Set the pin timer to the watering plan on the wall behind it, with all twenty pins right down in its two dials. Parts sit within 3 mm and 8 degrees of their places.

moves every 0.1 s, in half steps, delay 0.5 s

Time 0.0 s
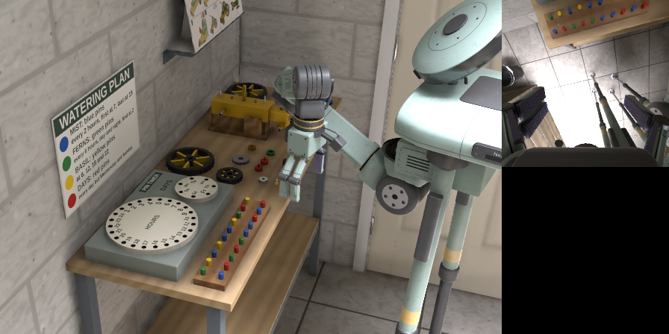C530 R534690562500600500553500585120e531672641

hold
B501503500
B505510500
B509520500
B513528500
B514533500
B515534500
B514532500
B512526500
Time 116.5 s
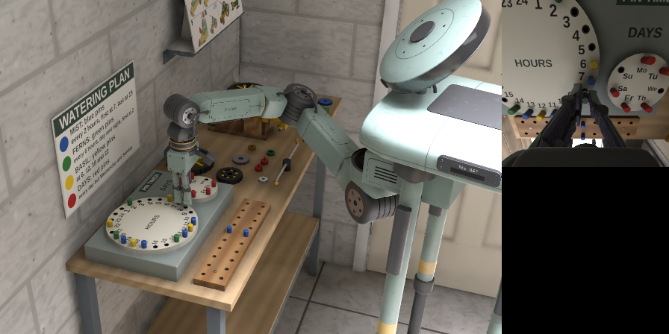C530 R461734614500600500530500595011e534690665

hold
hold
R500502500500500500510
R500502500500500500506
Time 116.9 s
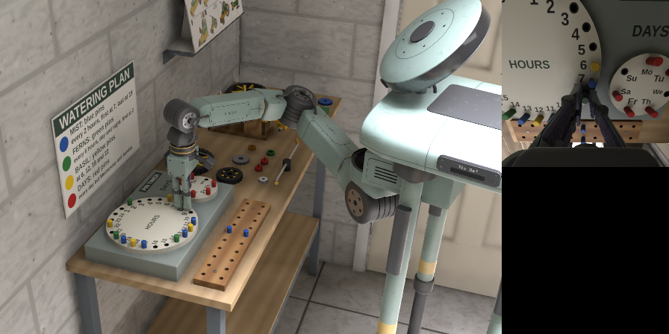C530 R461737614500600500530500595011e534692665

hold
hold
R500490500500500500505
R500474500
R514460496
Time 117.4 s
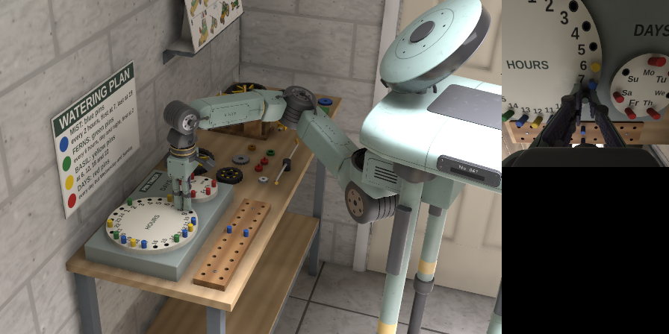C530 R461738614500600500530500595011e534692665

R537458487
R565470477
R586492468
R595518466
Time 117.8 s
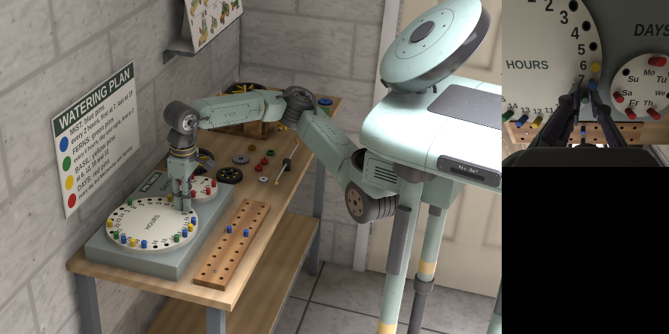C530 R461737614500600500530500595018e534692665

R598538466
R580556472
R551568481
R525568490
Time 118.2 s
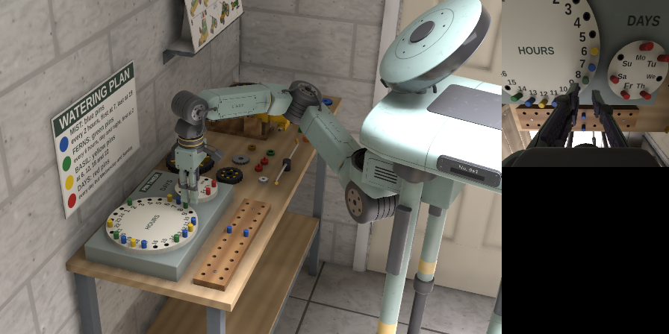C530 R469730611499600500530500595022e538688666

R510556495
R503538500
R500518500
R500508500
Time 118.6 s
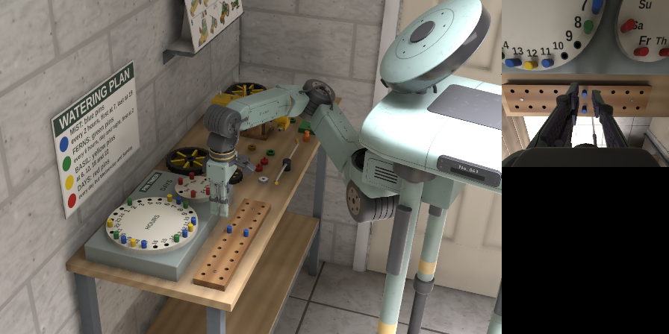C530 R488736605499600501530500595022e547690671

hold
hold
hold
R500500500500500500478
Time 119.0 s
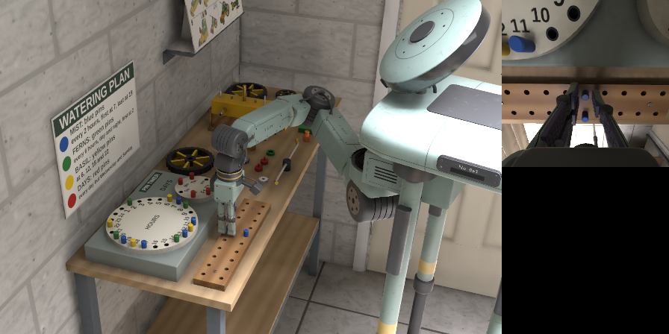C530 R491748603500600500530500595022e548695673

hold
hold
hold
hold
hold
